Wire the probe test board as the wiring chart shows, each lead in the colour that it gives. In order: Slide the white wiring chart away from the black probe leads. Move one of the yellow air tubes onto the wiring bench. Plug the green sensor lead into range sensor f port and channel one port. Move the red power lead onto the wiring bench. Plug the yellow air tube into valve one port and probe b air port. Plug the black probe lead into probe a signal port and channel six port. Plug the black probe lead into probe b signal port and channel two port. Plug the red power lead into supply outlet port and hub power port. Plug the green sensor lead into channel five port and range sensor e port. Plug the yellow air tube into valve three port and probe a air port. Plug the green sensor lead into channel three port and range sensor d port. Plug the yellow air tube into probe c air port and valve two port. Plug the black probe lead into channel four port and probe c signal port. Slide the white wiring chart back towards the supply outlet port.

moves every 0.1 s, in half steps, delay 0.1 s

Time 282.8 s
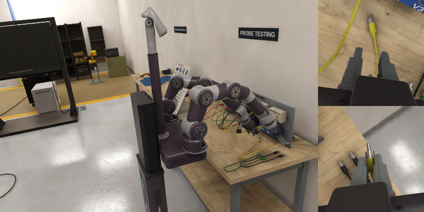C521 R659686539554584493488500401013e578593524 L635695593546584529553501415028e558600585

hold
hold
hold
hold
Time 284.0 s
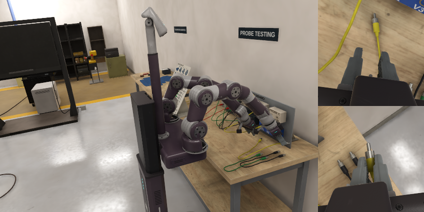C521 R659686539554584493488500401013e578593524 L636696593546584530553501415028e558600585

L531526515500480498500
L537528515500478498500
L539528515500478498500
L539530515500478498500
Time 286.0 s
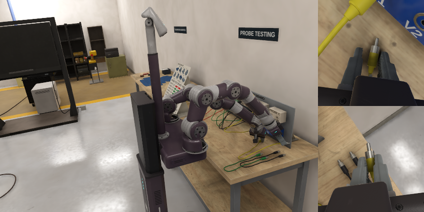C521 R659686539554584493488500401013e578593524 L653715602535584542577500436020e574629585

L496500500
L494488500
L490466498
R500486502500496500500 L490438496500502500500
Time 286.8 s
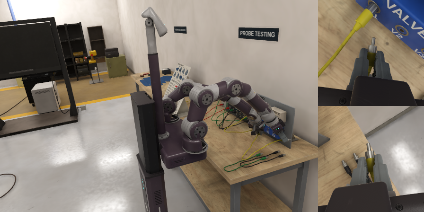C521 R661679540554584497495500400013e579588523 L651699601538583540572500431013e570613585

R527408523500474500500 L500390504500530502500
R521408529500474500500 L500392506500526500500
R515406535502478498500 L500394510500524500500
R511408538502480498500 L500392512500524502500
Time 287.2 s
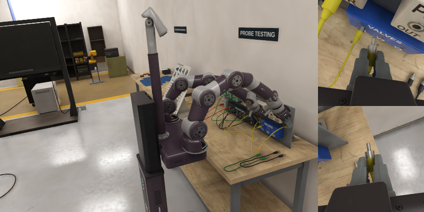C521 R667660545553584507514500401013e579578521 L651676602546583531556500417013e563595589

R507414538500482500500 L502390512500524500500
R505428534500486500500 L502394512500522500500
R503448524500490500500 L500398512500522500500
R503470514500492500500 L500414508500518500500
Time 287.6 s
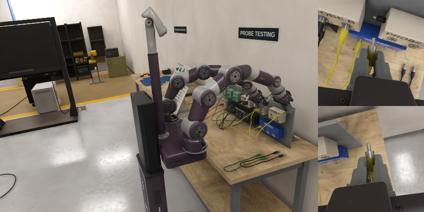C521 R670641552552584515527500404013e577573522 L652653604550583522540500408013e557582593

R500486506 L500436506500512500500
L500460504500508500500
hold
hold
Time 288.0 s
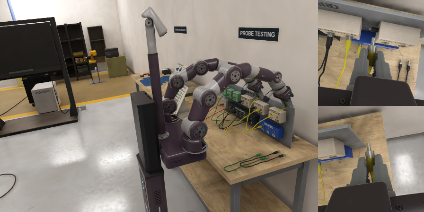C521 R670638554552584516530500405013e577573522 L652639606552584517530500405013e554577595

L496498500
hold
hold
R491506516 L491502522
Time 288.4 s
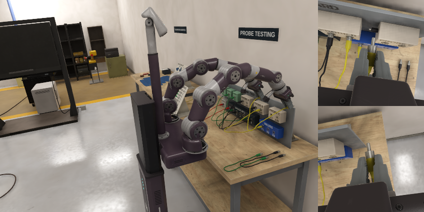C521 R670638554552584516530500405013e577573522 L652638606552584517530500405013e554576595

R481518535 L482504549
R472528555 L473508575
R464534567 L467510591
R463536573 L466510599
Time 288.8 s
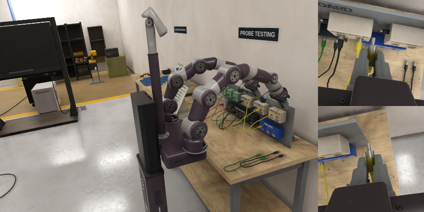C521 R667642561552584516530500405013e576574525 L649640615553584516530500404013e551575599

R463542575 L466510599500500502500
R465548571 L466512599
R468556565502500500500 L466512597
R476566549 L465512593
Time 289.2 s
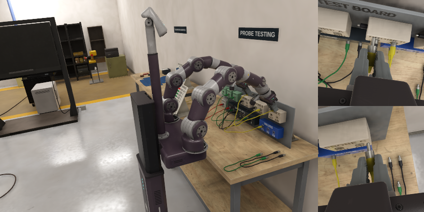C521 R660651578552584516530500405013e575578534 L642642637552584516529500404013e548574609

R481580531500500500500 L469514585
R491582514 L478524551
R496576502 L485532517
R498560496 L492520500
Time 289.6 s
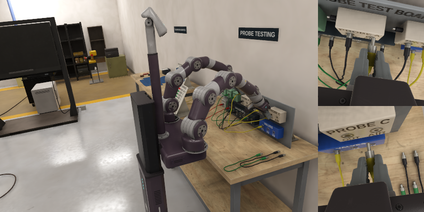C521 R656668586552584516529500404013e578586540 L636647655552584515529500404013e547576616

R498540496 L496504496500500500500
R498518496
hold
hold
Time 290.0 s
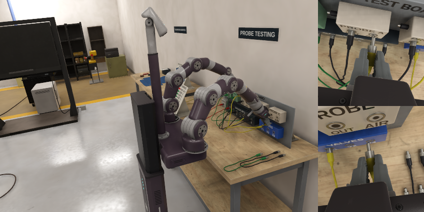C521 R656678586552584516530500405013e579591542 L635650655552584516530500404013e547576617

R498498498
hold
hold
hold
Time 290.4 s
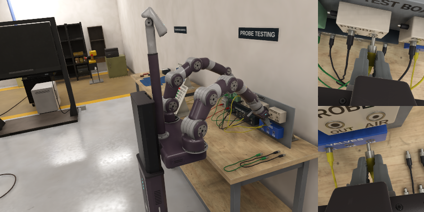C521 R656678586552584516530500405013e580591542 L635650655552584516530500404013e547576617

R498498496
hold
hold
hold
R502524500 L502522498
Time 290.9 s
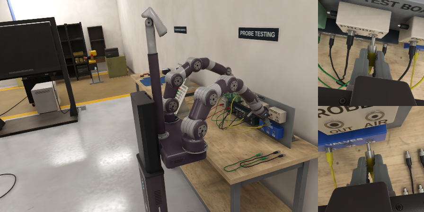C521 R656678586552584516530500405013e580591542 L635650655552584516530500404013e547576617

R504550500 L504548496
R508568502 L508566496
R508572502 L508570496
R510554502 L512550498502500498500
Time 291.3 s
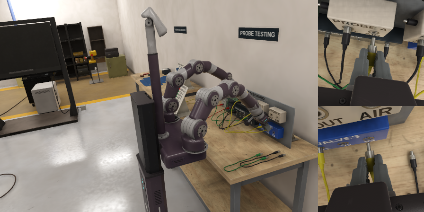C521 R657690586551584516530500404013e582598544 L637662655552584516530500404013e550581618

R514528503 L514526499
R514510503 L514508501
R516500503 L516498503
R516498503 L516498503
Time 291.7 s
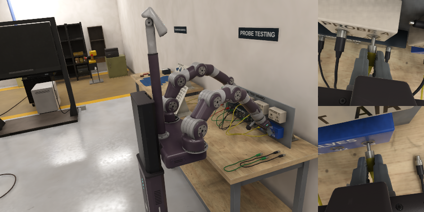C521 R661696588552584516530500405013e586606545 L640667656552584516530500404013e554586619

R518498503 L516498503
L514498501
R508498502
hold
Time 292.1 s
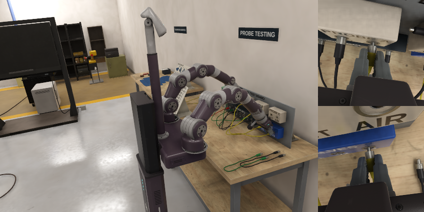C521 R662696588551584516530500405013e587608546 L642667656552584516530500405013e556588620

hold
R514498503 L514496501
R522496505 L522496503
R528496507 L528496505
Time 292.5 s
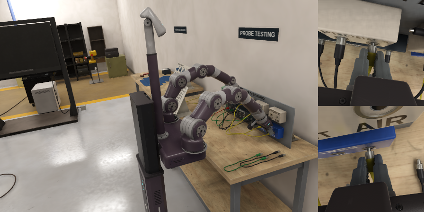C521 R663696588551585516530500405013e588608546 L643667657551585516530500405013e557589620

R532496509 L532496507
L526496505
R520498505
R512498504 L518496503
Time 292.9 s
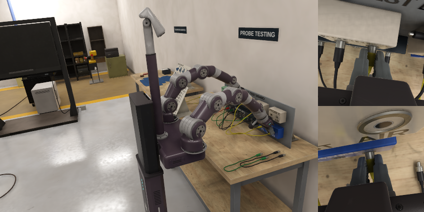C521 R664696589550585515530500405013e589610547 L644667657550585516530500405013e559591621

R504498500 L508496500
R498500498 L502498498
R494500496 L498498496
hold
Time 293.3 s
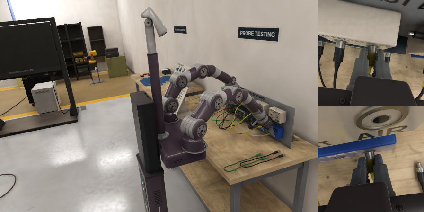C521 R664696589552584516530500405013e588608546 L644667657551584516530500405013e557589620

hold
L496496496500500500500
hold
hold
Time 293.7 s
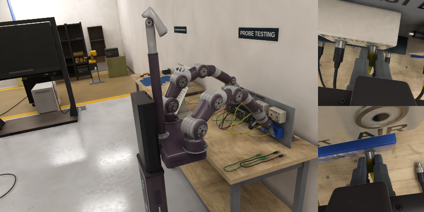C521 R664696589552584516530500405013e588608546 L644667657552584516530500405013e557588620

hold
L496496496
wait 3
R494498496500500500515 L496496496500500500515
hold
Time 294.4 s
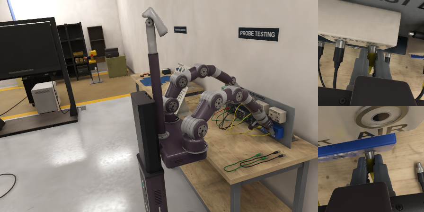C521 R664696589552584516530500405013e587608546 L644667657552584516530500405013e556588620

hold
R492488496 L492486496
R484472495 L484470493500500498500
R478448493 L474450489
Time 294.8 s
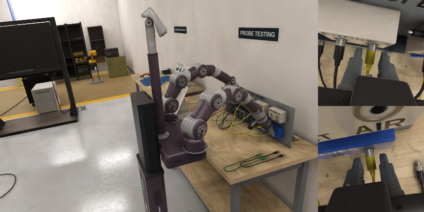C521 R663695588552584516530500405028e587607546 L643666656552584516530500405028e556587620

R478428489 L470432489
R480416489 L472434491
R484412491 L482450493
R486410493 L492470494
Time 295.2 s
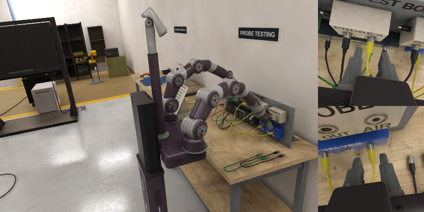C521 R659681587553583517530500405028e582595543 L637654655553583517530500405028e549578617

R486408493
R490410492 L498498498
R494414494
R500428498
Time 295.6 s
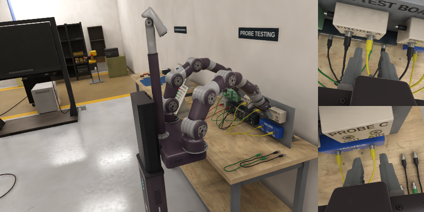C521 R656662585553583517530500405028e576582539 L636650654552584516530500405028e547577616

R504450500
R504472500
hold
R498494498
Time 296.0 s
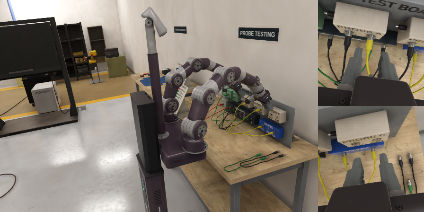C521 R657651585552584516530500405028e574578537 L636650654552584516530500405028e547577616

hold
hold
hold
B500499500
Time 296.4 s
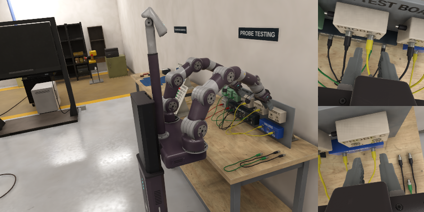C521 R656650585552584516530500405028e574578537 L636650654552584516530500405028e547577616

B497493500
B491482500
B485470499
B480460499
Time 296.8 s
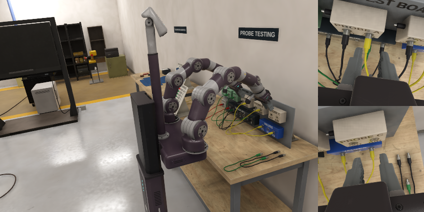C521 R656651583552584516530499405028e573578533 L636651652552584516530499405028e547576612

B476452499
R498500494 B474447500
B474445500
B474447499
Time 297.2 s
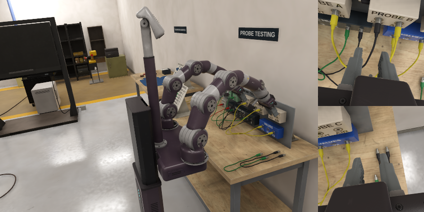C521 R652650558552584516529500404028e570578510 L632650627553583516530500405028e543576590

B476452499
B479458499
B484466500
B489477500
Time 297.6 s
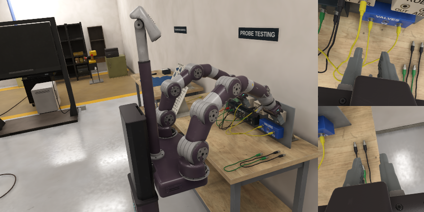C521 R649650534552584516529500404028e566578487 L629650603552584516530500404028e540577566

B495489500
hold
hold
R498498502 L496498502
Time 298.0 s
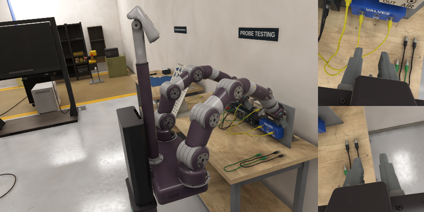C521 R648650527552584516529500404028e565578480 L628650596552584516530500404028e539577559

R498496494500500500500
hold
hold
hold
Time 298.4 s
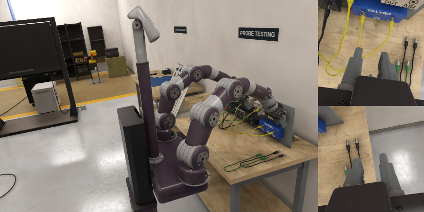C521 R648650527552584516529500404028e565578480 L628650597553583516530500404028e539576559

R498498500
hold
R498498498
R494514500 L505500486500494500500
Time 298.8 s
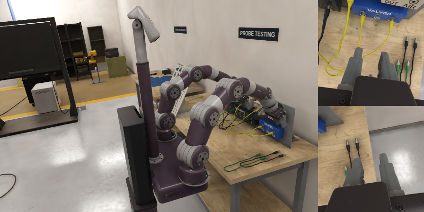C521 R648650528552584516529500404028e565578480 L628650597552584516530500404028e539577559

R488534504502500498500 L513506475500488500500
R482556509502498494500 L517508473500488500500
R477572515502498494500 L515506473500488500500
R471582519502500494500 L507502484
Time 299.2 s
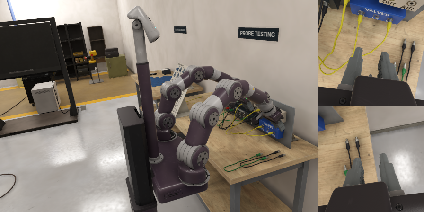C521 R646658529554583517530500405028e565581481 L630652593551584519536500407028e541577557

R469584521502500494500
R467582527502498494500 L498498498
R465580531502498494500
R463580532504498494500
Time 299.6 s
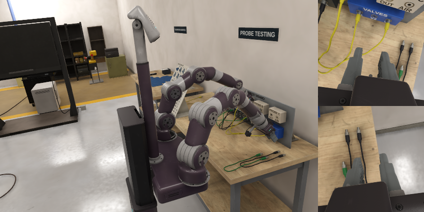C521 R640677535557580518530500405028e564591486 L632652591550584521539500408028e542578556

R463580532
R465576531502498496500
R467572531502498494500
R475554523
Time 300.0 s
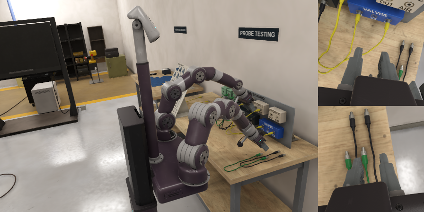C521 R632695542559578520532500405028e561606491 L632652591551584521539500408028e542578556

R483536517502500498500
R490518508
R496506500
hold
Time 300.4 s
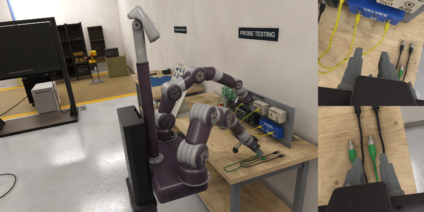C521 R629704546561577520532500405028e559615494 L632652591551584521539500408028e542578556

hold
R512504501500500500490
R526510505
R532516507
